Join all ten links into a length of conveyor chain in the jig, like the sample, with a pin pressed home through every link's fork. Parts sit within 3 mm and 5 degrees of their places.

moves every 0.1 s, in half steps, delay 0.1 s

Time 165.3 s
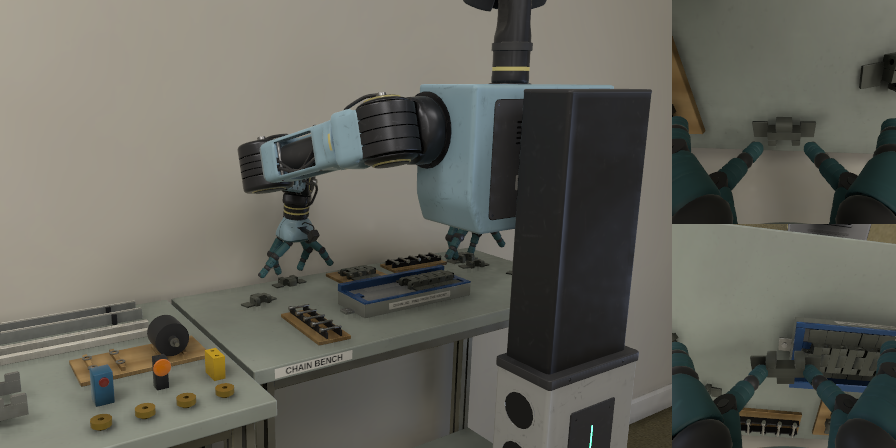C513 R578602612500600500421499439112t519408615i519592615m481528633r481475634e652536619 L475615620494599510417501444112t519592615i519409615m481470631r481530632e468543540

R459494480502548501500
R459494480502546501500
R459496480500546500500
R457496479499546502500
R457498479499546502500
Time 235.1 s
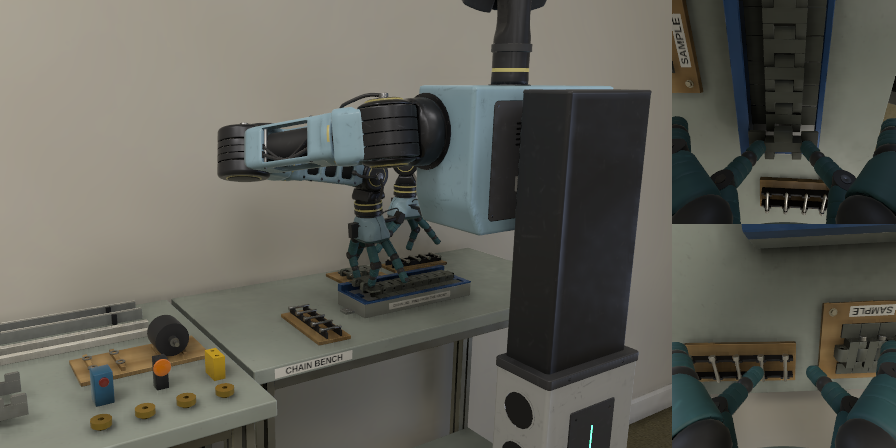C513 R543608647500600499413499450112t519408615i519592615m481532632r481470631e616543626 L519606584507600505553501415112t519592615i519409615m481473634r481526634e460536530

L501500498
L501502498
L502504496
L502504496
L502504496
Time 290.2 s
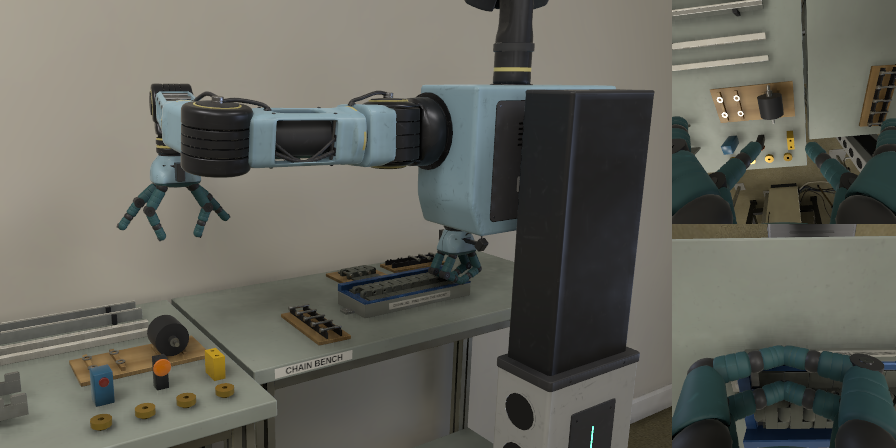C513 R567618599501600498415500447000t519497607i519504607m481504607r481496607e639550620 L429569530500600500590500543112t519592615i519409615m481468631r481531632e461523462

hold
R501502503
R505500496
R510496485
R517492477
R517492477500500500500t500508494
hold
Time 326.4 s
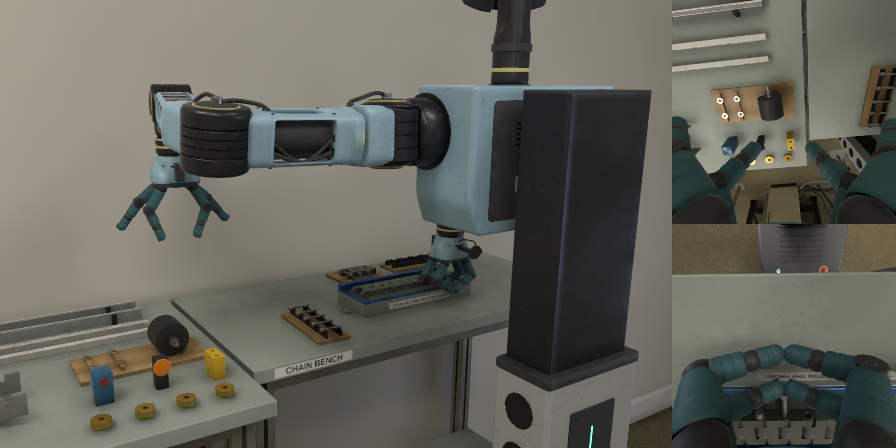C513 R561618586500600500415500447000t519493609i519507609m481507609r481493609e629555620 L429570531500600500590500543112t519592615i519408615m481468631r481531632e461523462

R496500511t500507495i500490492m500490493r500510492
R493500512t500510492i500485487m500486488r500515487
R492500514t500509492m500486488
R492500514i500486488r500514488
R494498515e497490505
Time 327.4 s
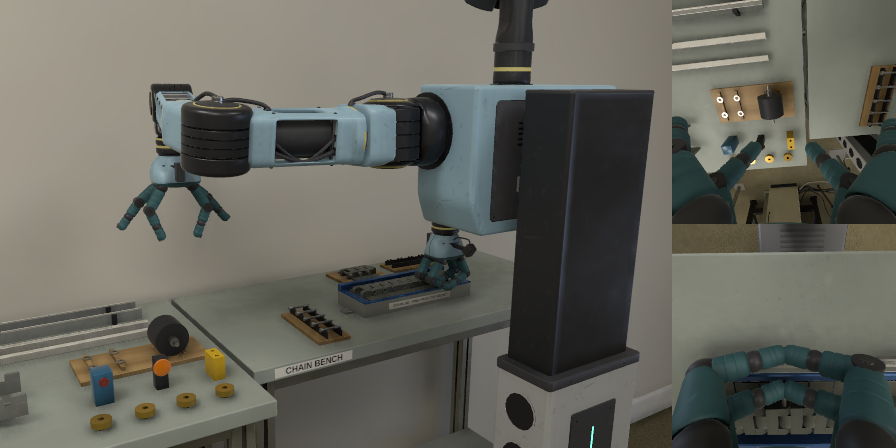C513 R559618590500600500415500447000t519495608i519505608m481505608r481495608e628554621 L429569530500600500590500543112t519592615i519408615m481468631r481531632e461523462

R493500517
R494500515
R495502513
R493500512
R493500512
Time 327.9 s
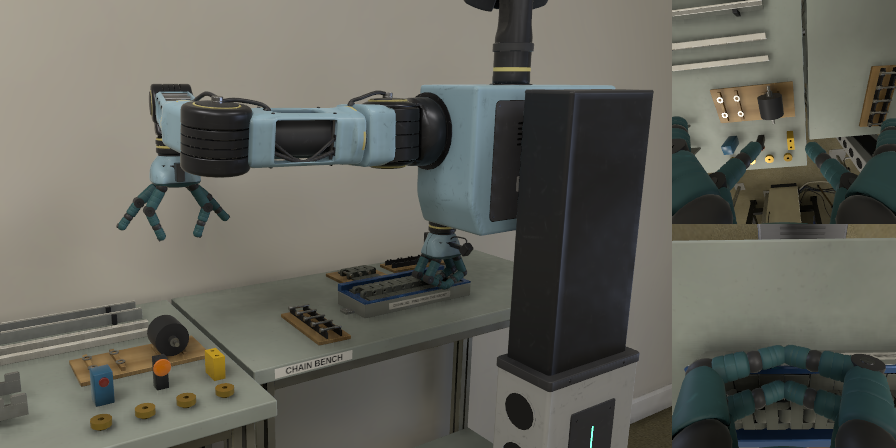C513 R557618592500600500415500447000t519495608i519505608m481505608r481495608e627554621 L429570530500600500590500543112t519592615i519408615m481468631r481531632e461523462

hold
R496502511
hold
R495502513
hold
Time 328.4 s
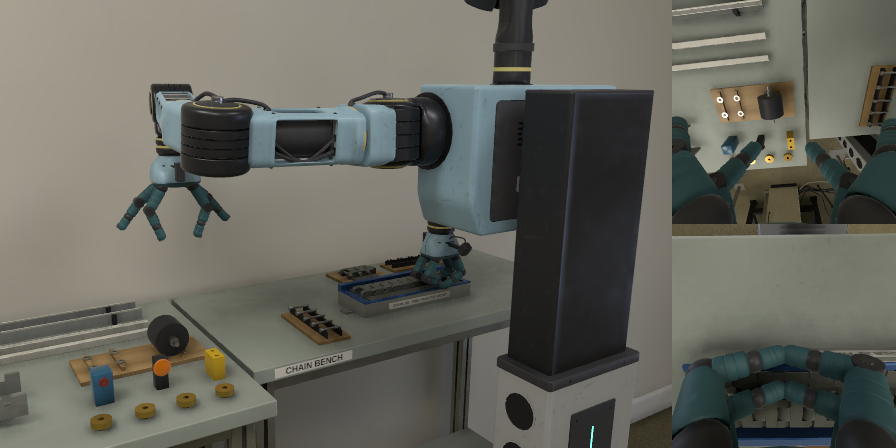C513 R557618592500600500415500447000t519495608i519505608m481505608r481495608e627554621 L429569530500600500590500543112t519592615i519408615m481468631r481531632e461523462

hold
R499500511
R502500505
R504502502
R506502497
R508500493
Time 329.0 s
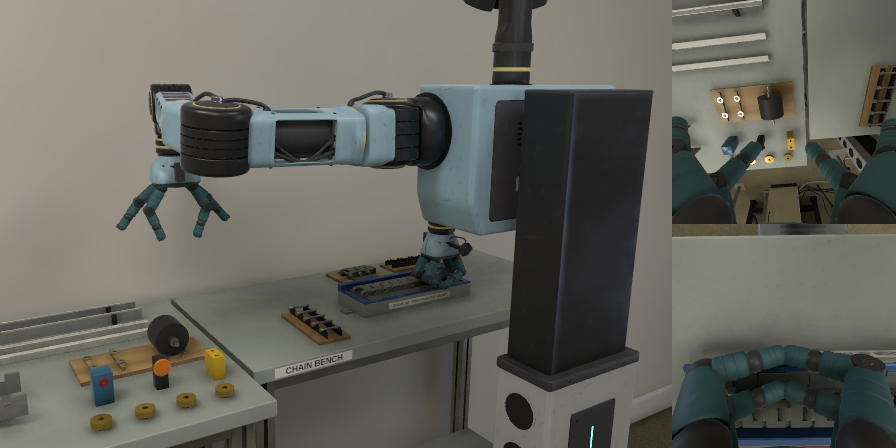C513 R557618592500600500415500447000t519495608i519505608m481505608r481495608e627554621 L429570530500600500590500543112t519592615i519408615m481468631r481531632e461523462

R509496491m500487489
R510494490
R509494487
R508496489
hold
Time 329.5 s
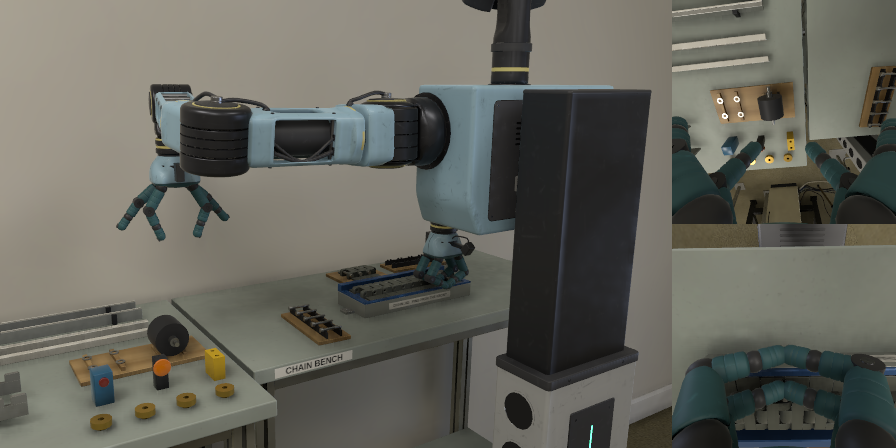C513 R558617590500600500415500447000t519495608i519505608m481505608r481495608e628554621 L429570531500600500590500543112t519592615i519408615m481468631r481531632e461523462

hold
hold
R504494497t500508494i500487489m500488490r500513489
R506486497t500503496i500493493m500494494r500506493
R510472503t500494500i500503499m500504499r500496499
R511462517t500490501i500509501m500510501r500490501
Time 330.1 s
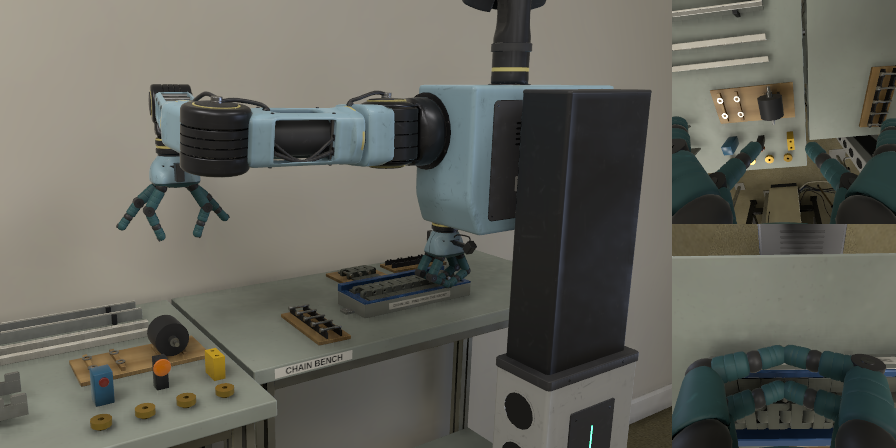C513 R559617590500600500415500447000t519495608i519505608m481505608r481495608e628554621 L429570531500600500590500543112t519592615i519408615m481468631r481531632e461523462

R513458543i500510502
R513464568m500507502
R514474587
R514482595502502501500i500501500
R516486600
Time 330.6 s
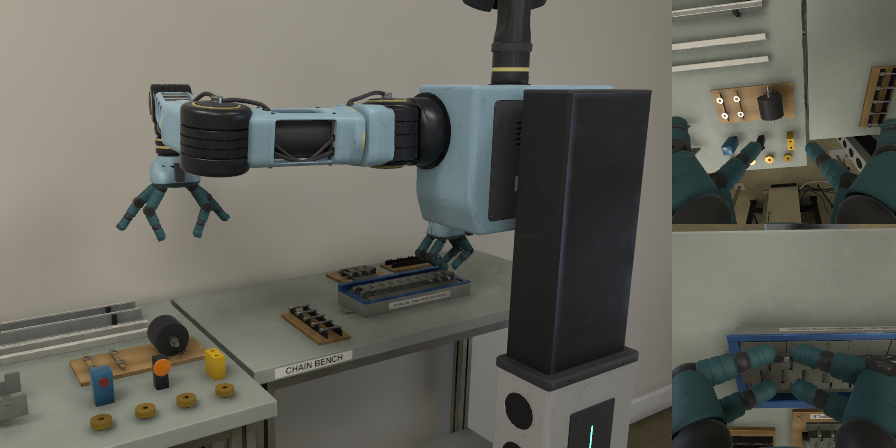C513 R561609602500600500415499447013t519485609i519515609m481515609r481485609e634548623 L429570531500600500590500543112t519592615i519408615m481468631r481531632e461523462

R518488601504502502500
R517492603
R515494602504502502500
R513498601
R513500601504502502500
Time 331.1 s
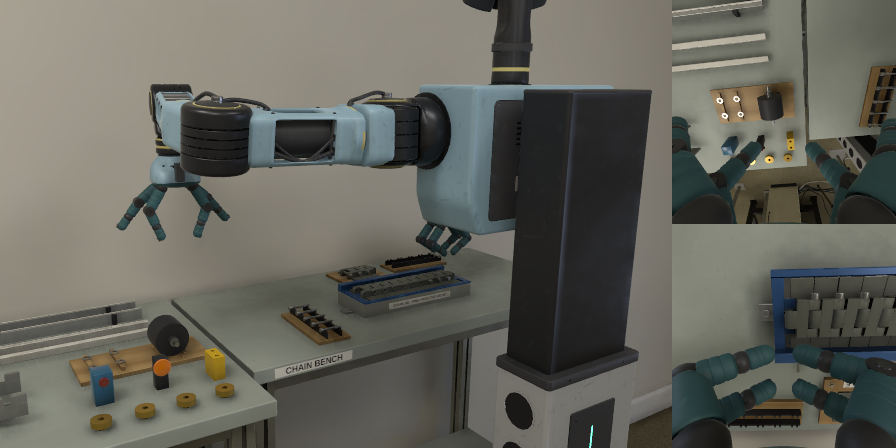C513 R564607624499600501414499449013t519485609i519515609m481515609r481485609e641543622 L429570531500600500590500543112t519592615i519408615m481468631r481531632e461523461

R514502599504502502500e501486503
R514504599
R514506599504502502500
R516510600
R514514599
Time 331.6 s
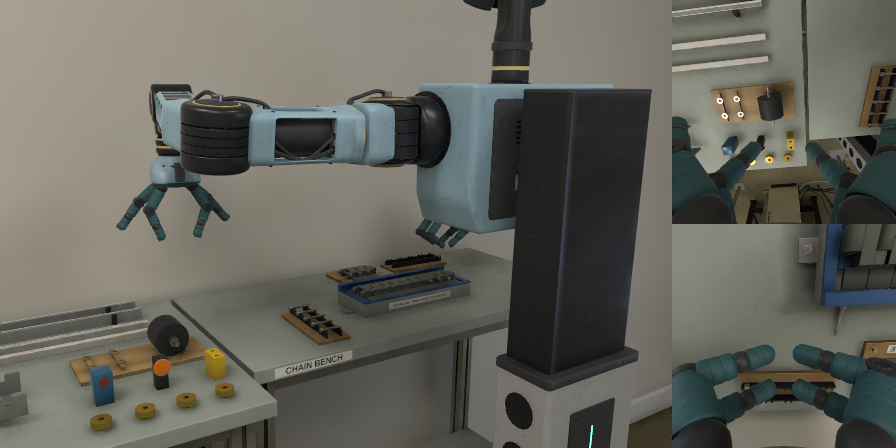C513 R566608643498600502414499450013t519485609i519515609m481515609r481485609e641541623 L429570531500600500590500543112t519592615i519408615m481468631r481531632e461523461

R515520597504500502500
R514530592
R512540582
R510550558
R507554533
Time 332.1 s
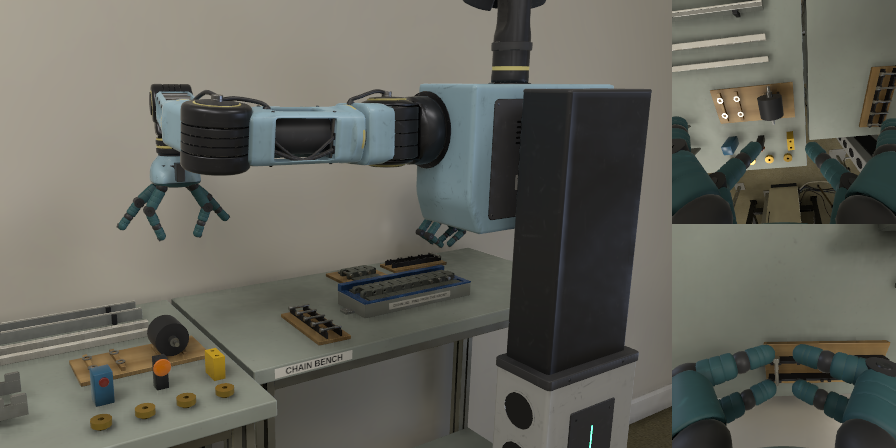C513 R569614666497600502414498450013t519485609i519515609m481515609r481485609e635543624 L429570531500600500590500543112t519592615i519408615m481468631r481531632e461523461

R504546514
R501532503
R501518498
hold
hold
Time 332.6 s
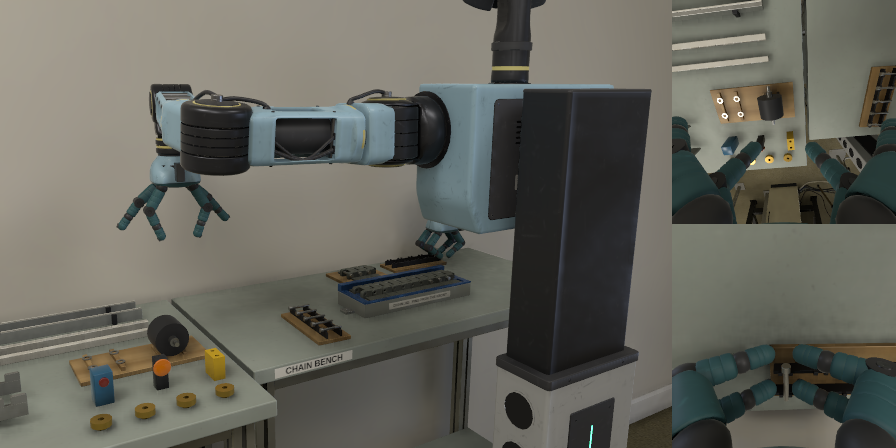C513 R570622669497600503414499450013t519485609i519515609m481515609r481485609e631546624 L429570531500600500590500543112t519592615i519408615m481468631r481531632e461523461

hold
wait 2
R501502498
R500506500
R500508500
R500508500
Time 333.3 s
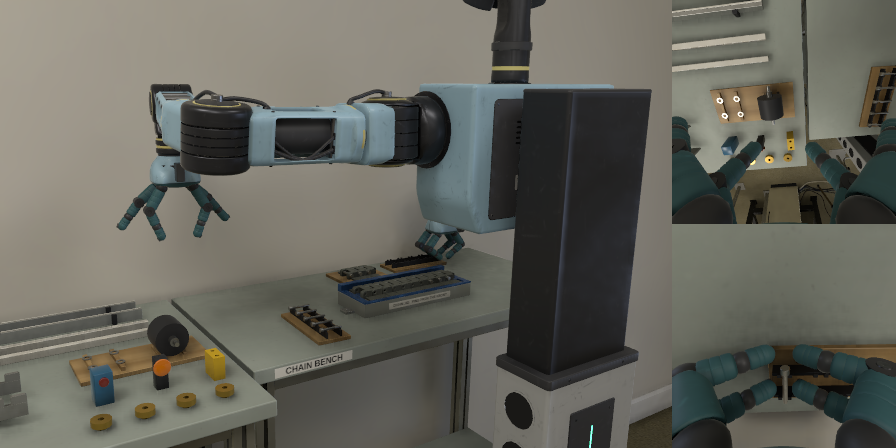C513 R569622669497600503414499450013t519485609i519515609m481515609r481485609e631546624 L429570531500600500590500543112t519592615i519408615m481468631r481531632e461523461

R500506500
hold
hold
hold
Rt500505500i500495500m500495500r500505500
hold
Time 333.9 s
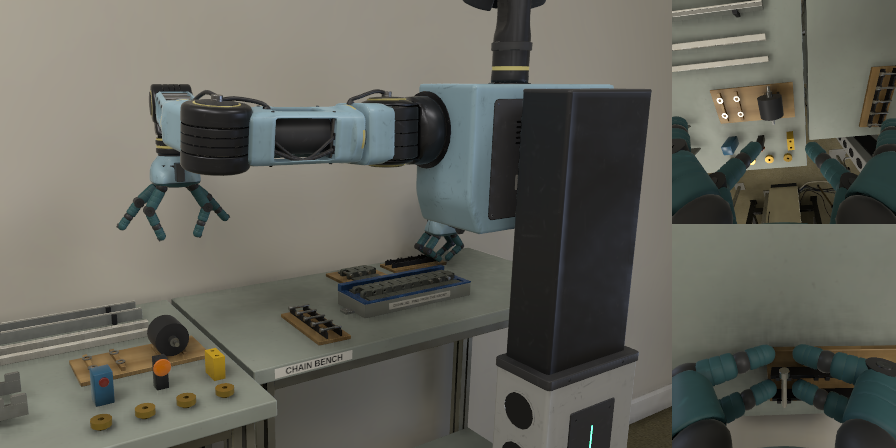C513 R569624669497600503414499450013t519485609i519515609m481515609r481485609e630547624 L429570531500600500590500543112t519592615i519408615m481468631r481531632e461523461

Rt500505500i500495500m500495500r500505500
Rt500505500i500495500m500495500r500505500
Rt500505500i500495500m500495500r500505500
Rt500505500i500495500m500497500r500503500
Rt500500499i500499498m500498498r500502498
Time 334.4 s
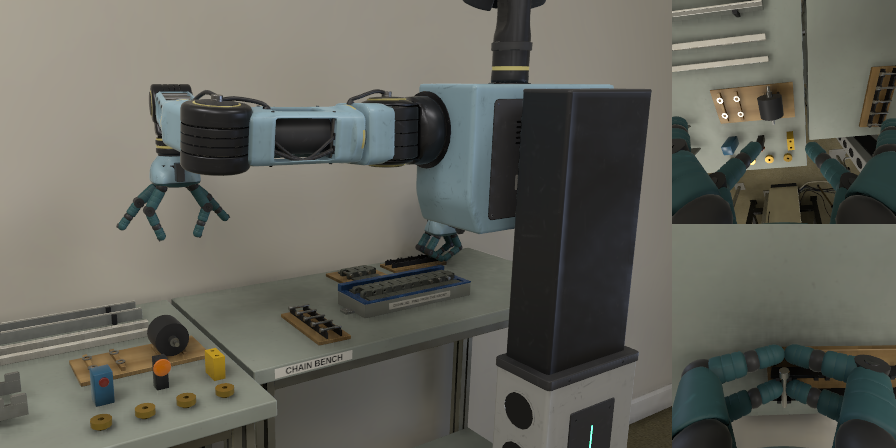C513 R569624669497600503414499450000t519493609i519508609m481509610r481491610e630547624 L429570531500600500590500543112t519592615i519408615m481468631r481531632e461523461

Rt500500499i500499498m500497497r500503497
hold
Rt500500499
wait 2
R501492498
R501482498
R501464498i500499499
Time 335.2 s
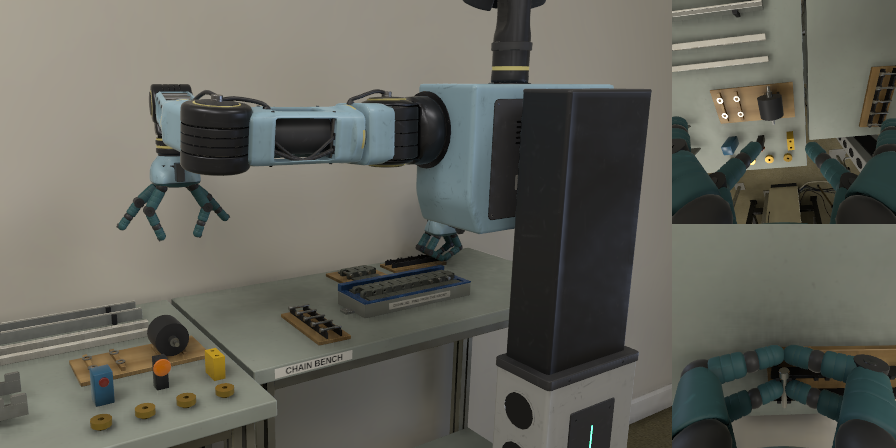C513 R569623669497600503414499450000t519493608i519507608m481509609r481492609e630547624 L429570531500600500590500543112t519592615i519408615m481468631r481531632e461523461

R503448495
R500430487e519468508
R497422471
R493434446
R489452421
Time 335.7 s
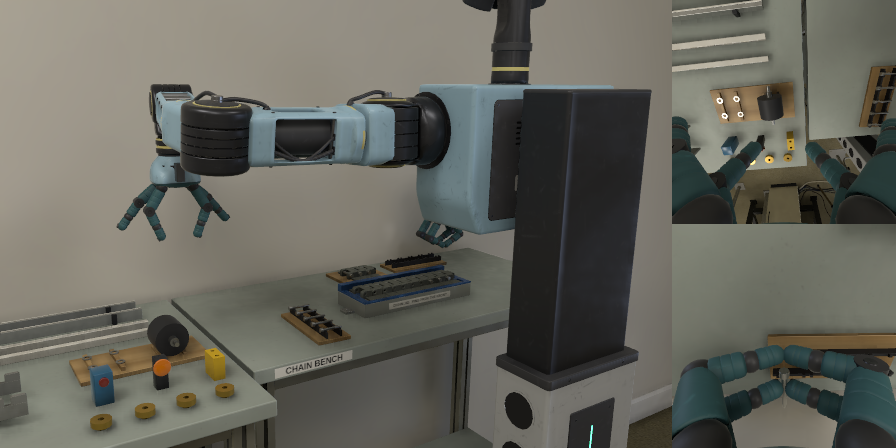C513 R569612667497600504414499450000t519493608i519507608m481509609r481492609e634542624 L429570531500600500590500543112t519592615i519408615m481468631r481531632e461523461

R487474402
R487486395496498498500
R488494393
R487498395
R485500394496498498500
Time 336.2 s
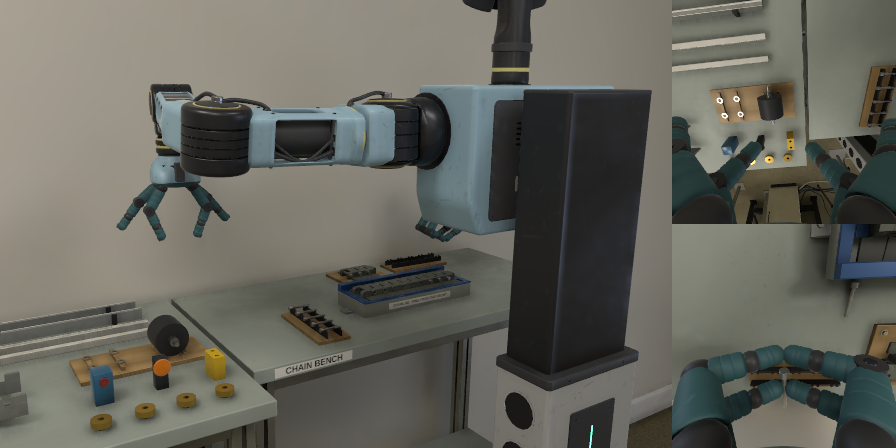C513 R566605648497600504414500449000t519493608i519507608m481509609r481492609e640540623 L429570531500600500590500543112t519592615i519408615m481468631r481531632e461523461

R485502394
R486502392496498498500
R486504392
R486504392496498498500e477510504
R485504394
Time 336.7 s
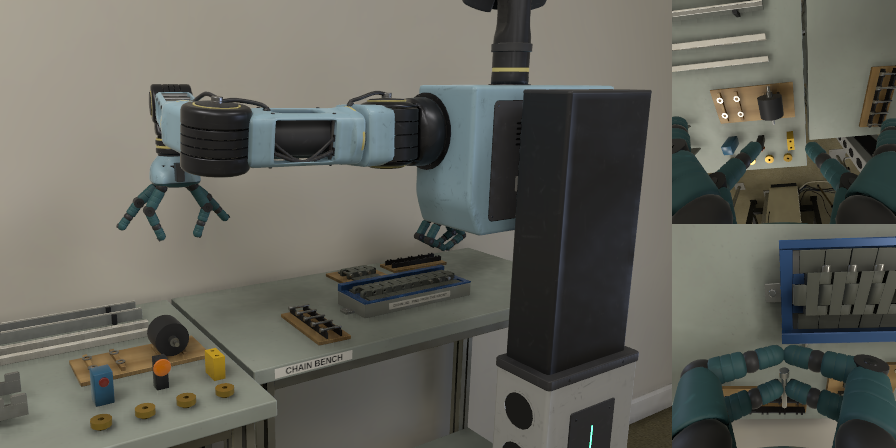C513 R562606625499600503414500448000t519493608i519507608m481509609r481492609e639543623 L429570531500600500590500543112t519592615i519408615m481468631r481531632e461523461

R487506395496498498500
R487508395
R487512395
R487516395
R485522398
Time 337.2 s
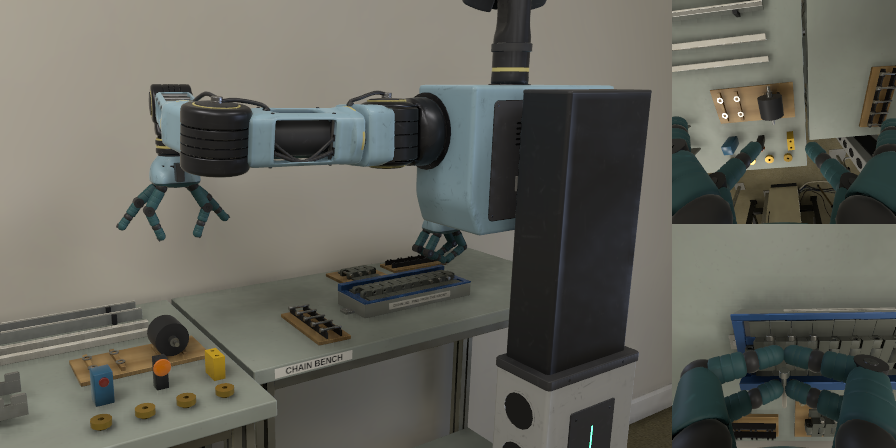C513 R559607603500600501415500448000t519493608i519507608m481509609r481492609e632547623 L429570531500600500590500543112t519592615i519408615m481468631r481531632e461523462

R485528407
R487538432
R489544458
R493540483
R496530495
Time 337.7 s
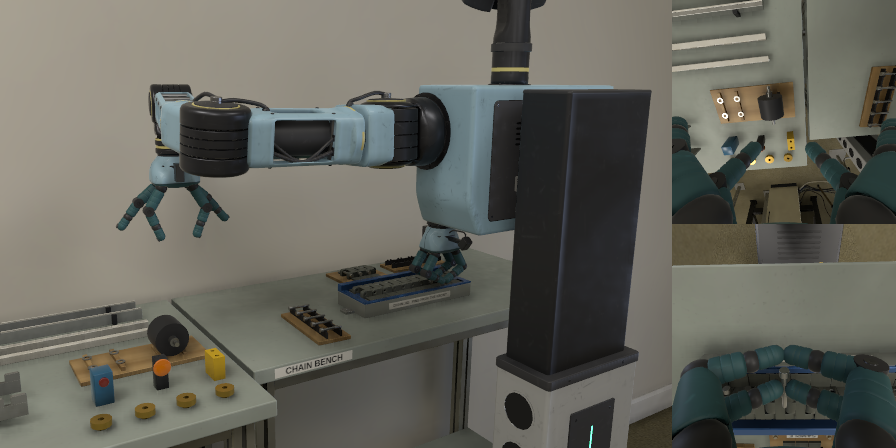C513 R555614585500600501415501448000t519493608i519507608m481509609r481492609e622555621 L429570530500600500590500543112t519592615i519408615m481468631r481531632e461523462

R499516502
hold
R503502499
hold
hold
hold
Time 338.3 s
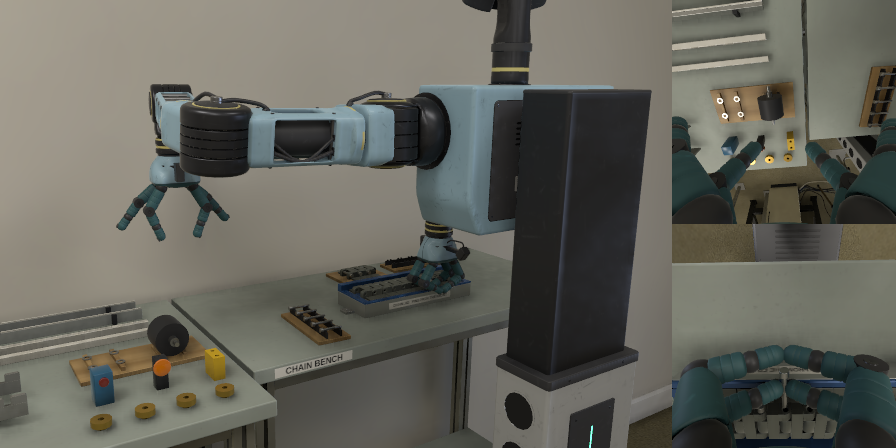C513 R555618585500600501415500448000t519493608i519507608m481509609r481492609e622556620 L429570530500600500590500543112t519592615i519408615m481468631r481531632e461523462

R501500503498500499500
R498500504
R497500505
R497500505
R497500505
R497500505
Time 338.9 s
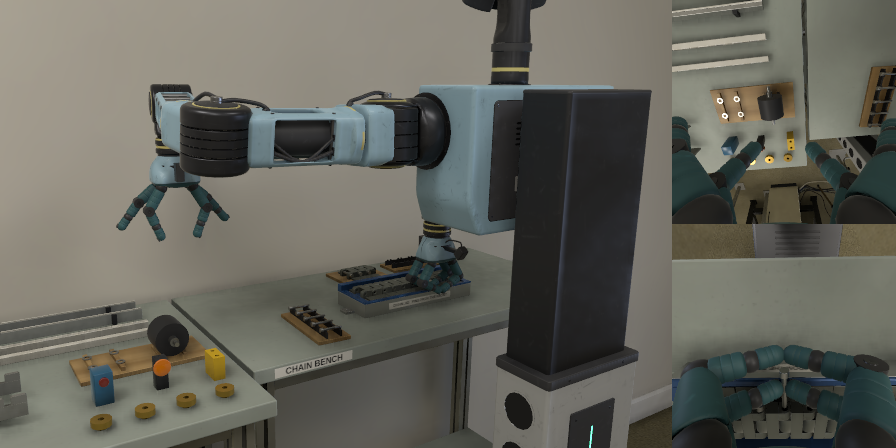C513 R554618586500600500415500448000t519493608i519507608m481509609r481492609e621556620 L429570531500600500590500543112t519592615i519408615m481468631r481531632e461523462

R499500506
R498500508
R498500508
R498498508
R499498506
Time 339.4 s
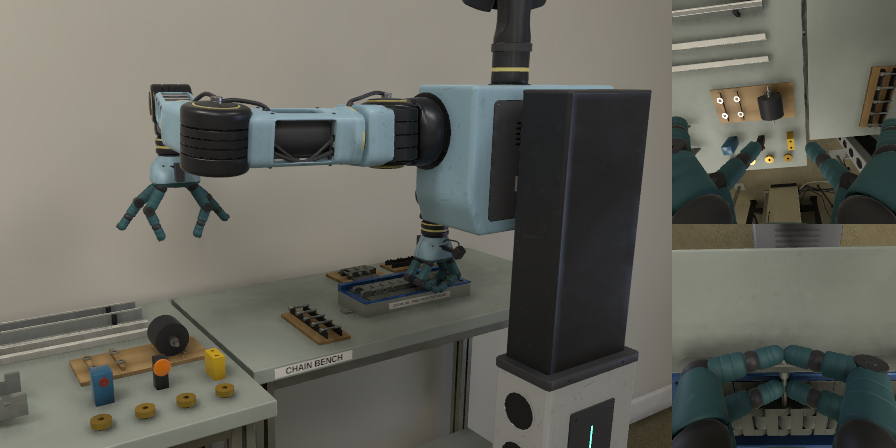C513 R553619587500600500415500448000t519493608i519507608m481509609r481492609e621556621 L429570531500600500590500543112t519592615i519408615m481468631r481531632e461523462

R499498506
R497500505
R497500505
hold
hold
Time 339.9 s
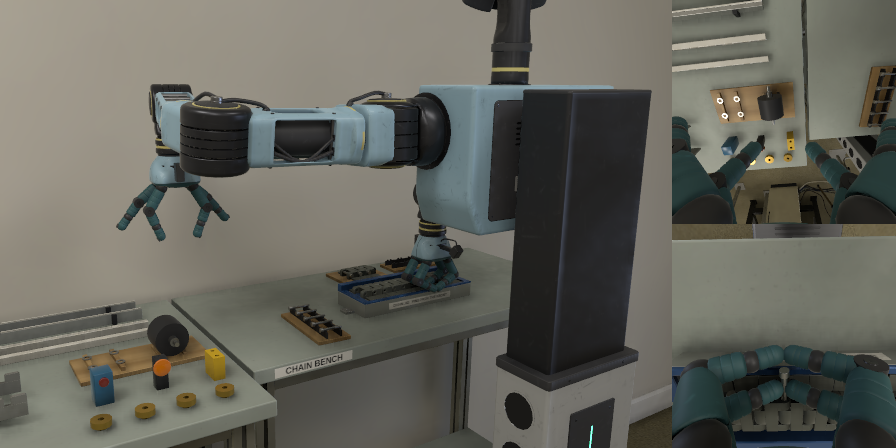C513 R552619589500600500415500448000t519493608i519507608m481509609r481492609e621556621 L429570531500600500590500543112t519592615i519408615m481468631r481531632e461523462

hold
Rm500498498r500502498
Rt500498500i500502500m500500499r500500499
Rt500494501i500505501m500504500r500496500
Rt500493501i500508501m500506500r500494500
Rt500494501m500506500r500494500
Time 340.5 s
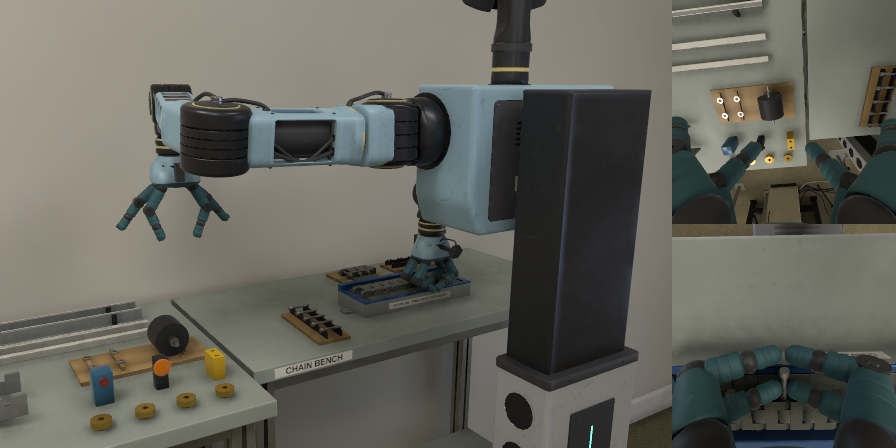C513 R552619589500600500415500448004t519489608i519510608m481511609r481490609e621556621 L429570531500600500590500543112t519592615i519408615m481468631r481531632e461523462

Rm500504500r500495500
hold
Rr500497501
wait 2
R508500498
R513500493
R517500486497500501500
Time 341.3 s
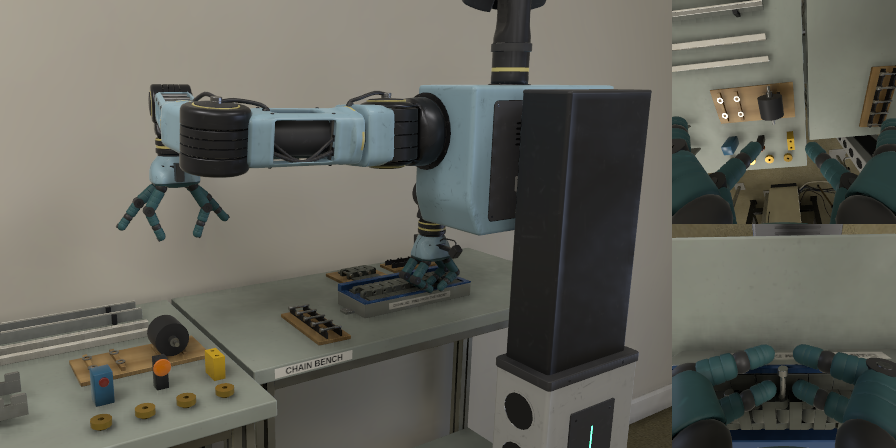C513 R552618589500600500415500448014t519485609i519515609m481515609r481485608e621556621 L429570530500600500590500543112t519592615i519408615m481468631r481531632e461523462

R519498478r500500501
R520498472r500501500
R520500472
R517500477
R512500482
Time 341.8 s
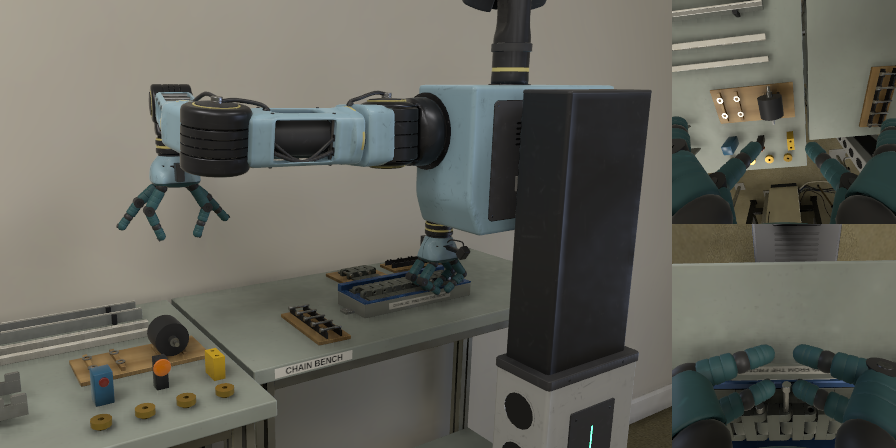C513 R555618584500600499415499447014t519485609i519515609m481515609r481484609e623557620 L429570531500600500590500543112t519592615i519408615m481468631r481531632e461523462

hold
hold
hold
hold
Rt500505500i500495500m500495500r500505500
R500498500
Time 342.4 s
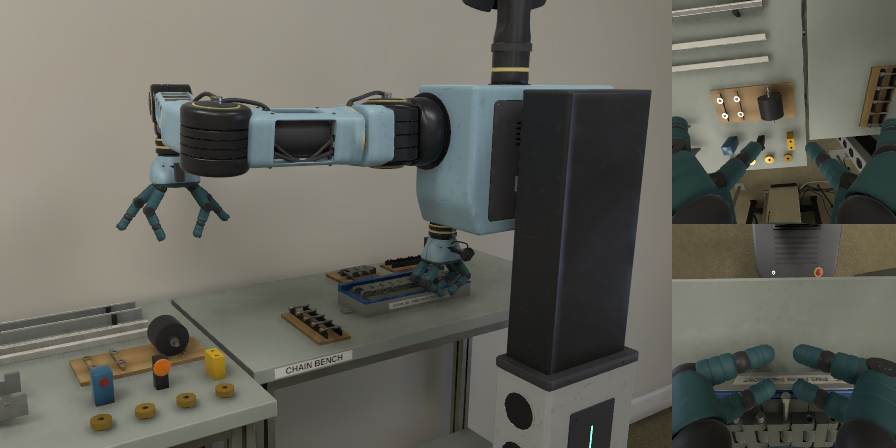C513 R556618582500600499415499448014t519485609i519515609m481515609r481485609e623557620 L429570531500600500590500543112t519592615i519408615m481468631r481531632e461523462

R499498502t500505500i500495500m500495500r500505500
R497498505t500505500i500495500m500495500r500505500
R496498507t500505500i500495500m500495500r500505500
R497498510t500505500i500495500m500495500r500505500
R497500510t500501500i500499500m500499500r500501500
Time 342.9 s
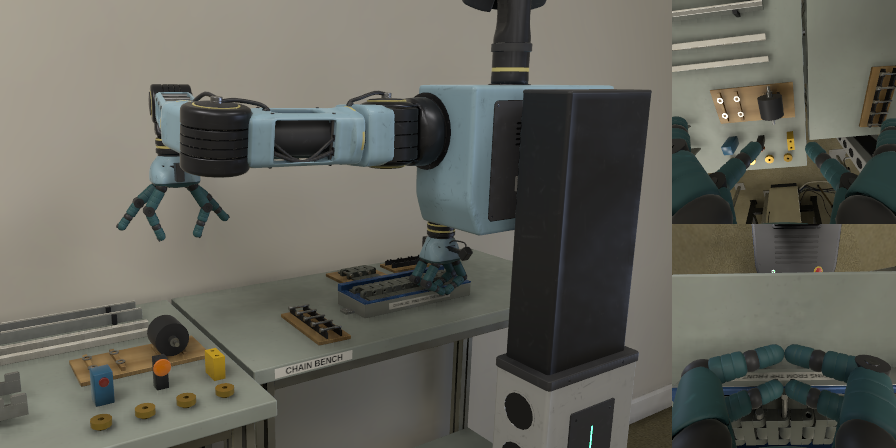C513 R555618583500600499415499448000t519493609i519508609m481508609r481492609e622557620 L429570531500600500590500543112t519592615i519408615m481468631r481531632e461523462

R496500511t500502498i500496497m500496497r500504497
R495500513t500505494i500491492m500492492r500509492e495492504
R494500515t500509492i500486488m500487488r500513488e495490504
R494500515t500509492i500486488m500487489r500513488
R492500514i500487489m500488491r500512490
